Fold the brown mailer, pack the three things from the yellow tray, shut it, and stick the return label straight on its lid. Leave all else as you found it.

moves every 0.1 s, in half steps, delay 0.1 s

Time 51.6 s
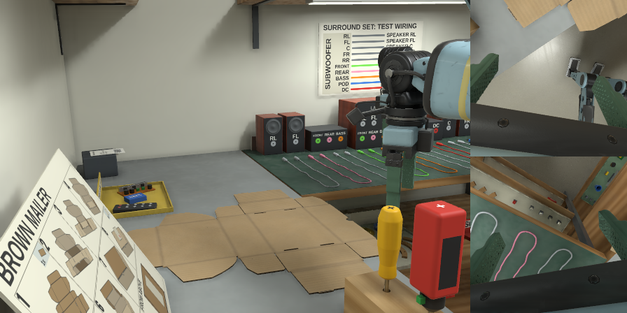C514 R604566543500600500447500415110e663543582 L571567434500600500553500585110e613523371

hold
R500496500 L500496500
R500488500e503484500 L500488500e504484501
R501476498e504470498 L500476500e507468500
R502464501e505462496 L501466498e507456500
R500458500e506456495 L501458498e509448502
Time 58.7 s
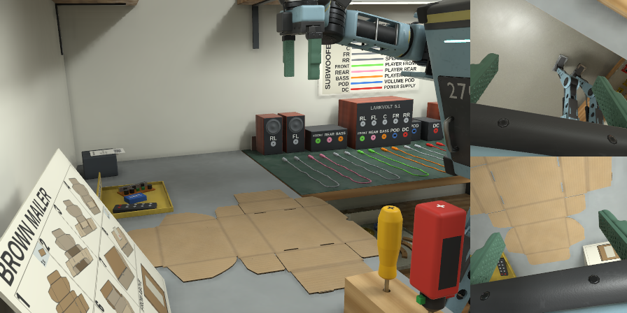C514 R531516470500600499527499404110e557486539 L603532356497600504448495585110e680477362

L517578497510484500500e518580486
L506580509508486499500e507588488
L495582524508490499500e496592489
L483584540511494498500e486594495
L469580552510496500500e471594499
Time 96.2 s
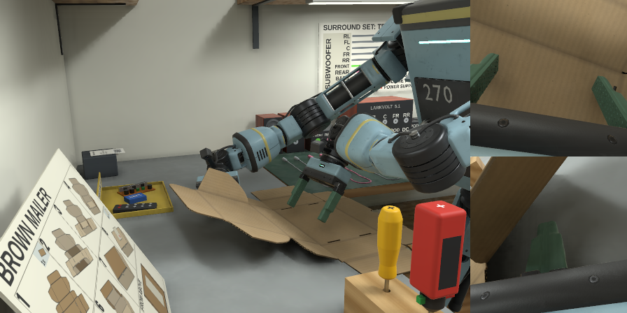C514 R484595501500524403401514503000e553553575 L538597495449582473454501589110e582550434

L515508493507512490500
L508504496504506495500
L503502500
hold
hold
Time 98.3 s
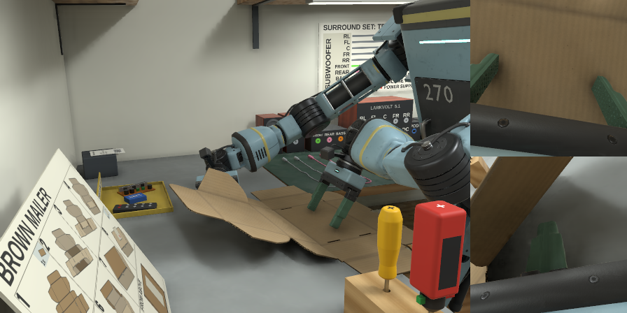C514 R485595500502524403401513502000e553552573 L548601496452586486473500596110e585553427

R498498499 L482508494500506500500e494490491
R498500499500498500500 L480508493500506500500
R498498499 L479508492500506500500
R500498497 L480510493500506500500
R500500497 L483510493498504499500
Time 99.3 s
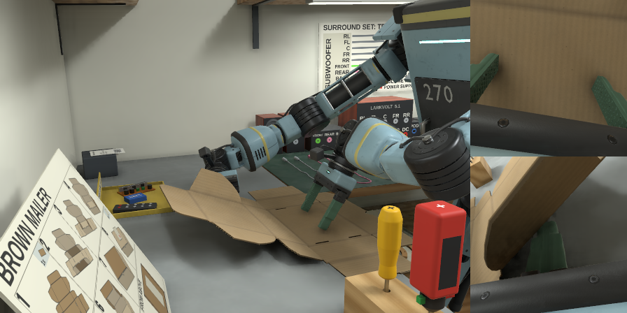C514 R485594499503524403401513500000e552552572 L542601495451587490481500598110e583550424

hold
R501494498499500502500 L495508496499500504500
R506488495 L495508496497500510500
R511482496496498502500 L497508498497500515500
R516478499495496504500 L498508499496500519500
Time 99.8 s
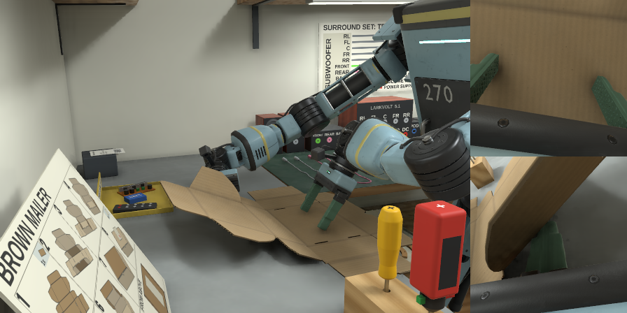C514 R485593499503524403401513500000e553552574 L542601495448585490481500598110e583550424

R517476500495492504500 L498508499495500521500
R516474502496492502500 L498508499496500519500
R515472503494492501500 L498506499497500515500e498502503
R516474505493492502500 L498506499497500510500
R518476506495490504500
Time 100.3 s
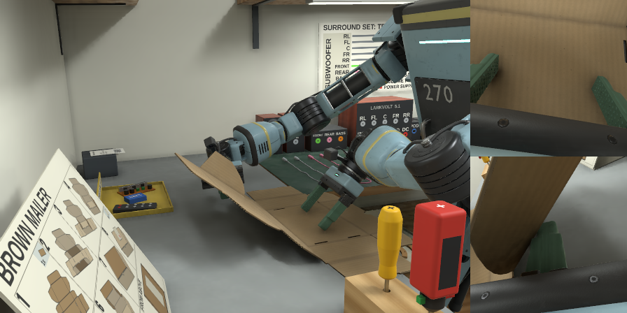C514 R490586499509520402401510493000e554552579 L542601495433573487481500598110e584551425

R520476507495490504500
R522480507495490504500
R524484508496488505500
R526486509496488505500
R527486510495488504500
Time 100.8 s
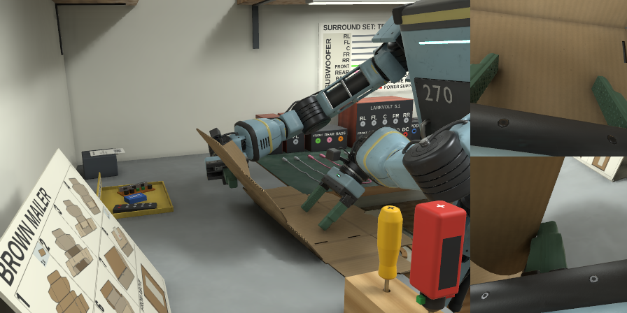C514 R496580501517516403402505483000e555552584 L542601495432572487481500598110e584551426

R529488511495488504500
R527488510496486505500e502492514
R530490510496486505500
R530492510498488503500
R530494510499488502500
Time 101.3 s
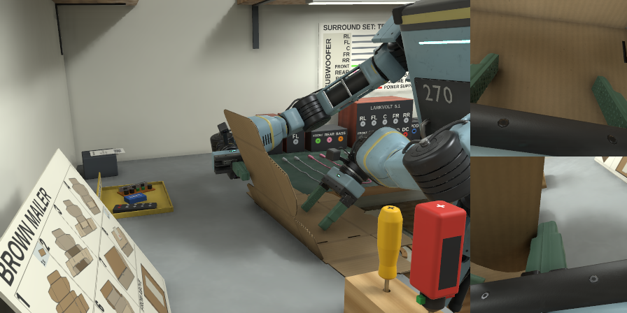C514 R504576504528513405404500472000e556551588 L542601495432572487481500598110e584551426

R530498510502486501500
R532502511502486501500
R530504510504486501500
R532506511506486502500
R530508510509486504500
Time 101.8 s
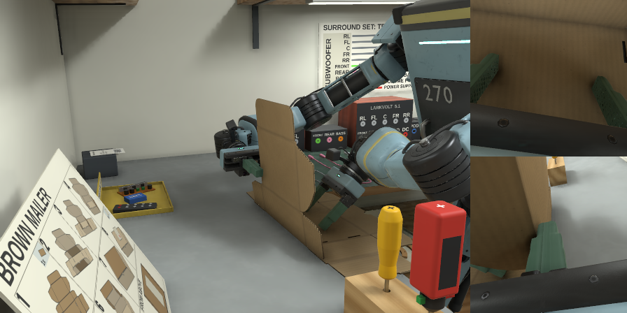C514 R512575506539515409408499460000e558550591 L542601495432572487481500598110e584551426

R530512510512486507500
R529512511516488509500
R528518513518488509500
R524520515517488510500
R519516511514490508500
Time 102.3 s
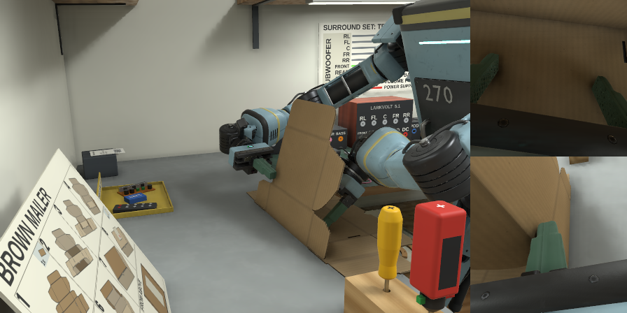C514 R520578509548528417414499450000e558547595 L542601495432572487481500598110e584551426

R513512509511492506500
R505508506
R500504503502498501500
hold
hold
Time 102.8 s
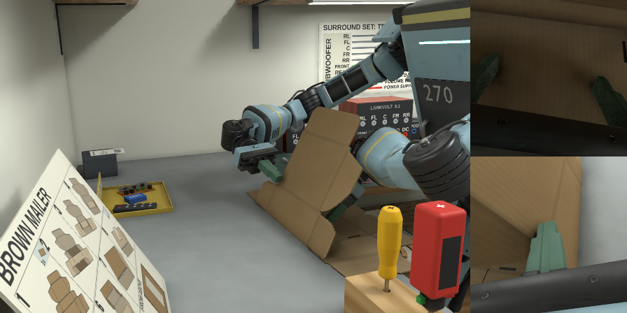C514 R524581511551537423417499444000e558546597 L542601495432572487481500598110e584551426

R500506500502500501500
R502512501505500504500
R503518502506500505500
R503522502508500506500
R500524503511500506500
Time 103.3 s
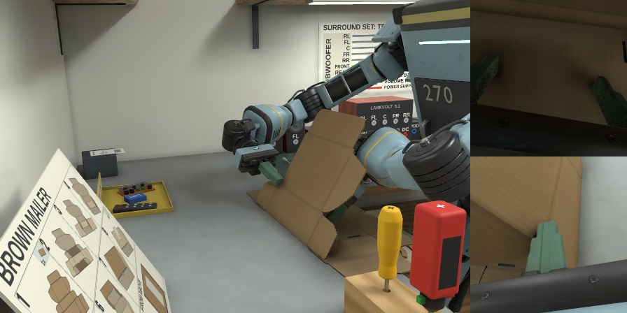C514 R524583511550541424417499444000e558546597 L542601495432572487481500598110e584551426

R500522503512500507500
R505524504513502509500
R509520504514504511500
R512520507516504509500
R511522506516504509500
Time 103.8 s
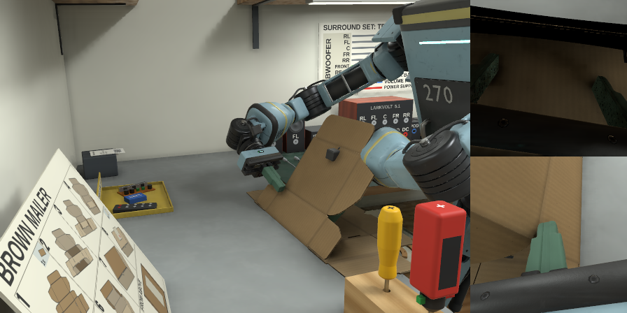C514 R526588512545553428416499446000e559544599 L542601495432572487481500598110e584551426

R508520506514502508500
R506520505511502506500
R505518506508502503500
hold
hold
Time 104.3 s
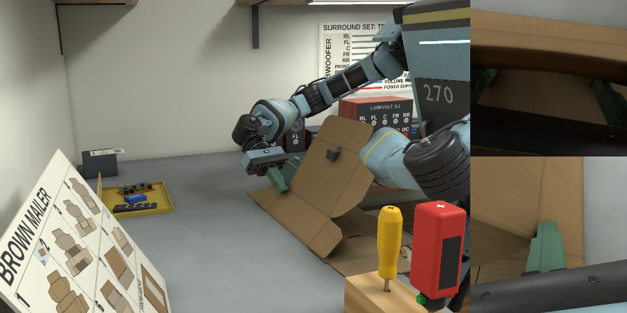C514 R527590512540561432415498448000e560543602 L542601495432572487481500598110e584551426

hold
hold
hold
hold
R498508503500498497500
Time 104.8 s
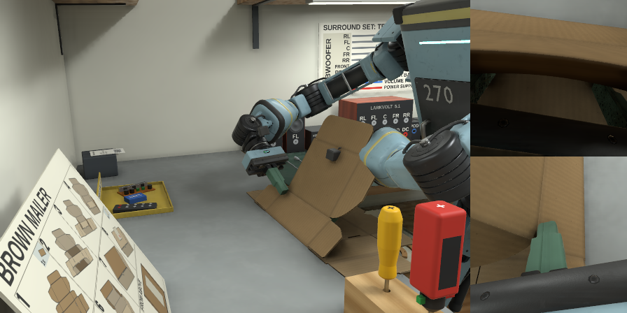C514 R527590512540561432414499448000e560543602 L542601495432572487481500598110e584551426

R494504501492496494500
R488492499486494489500
R485480497482496487500
R485464494476498485500
R486450489472500484500e493504482
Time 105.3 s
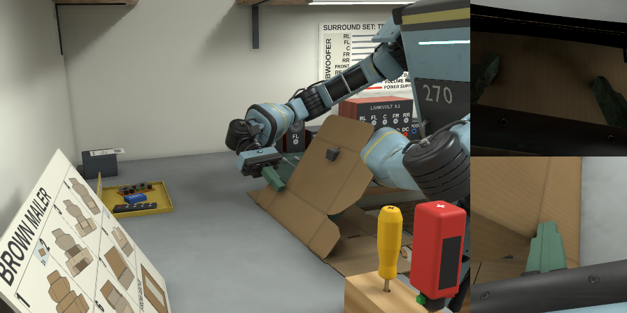C514 R525587512547548426416500446000e559545599 L542601495432572487481500598110e584552426

R478454486472506484500
R467466483472514484500
R461480482476516485500
R453482480479518487500
R449488482484520491500
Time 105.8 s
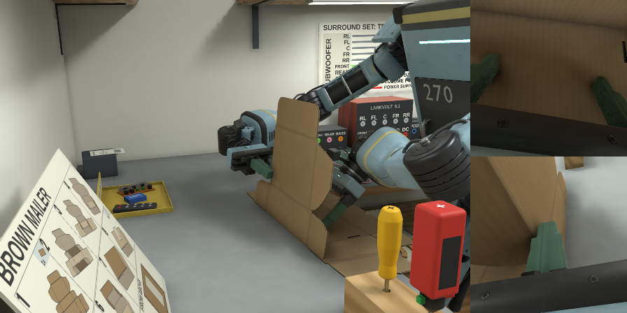C514 R516577508545521413411499454000e558548594 L542601495432572487481500598110e584551426

R447496484489522494500
R447502484494522495500
R449510482498522496500
R449514482504522495500
R452518484506520495500
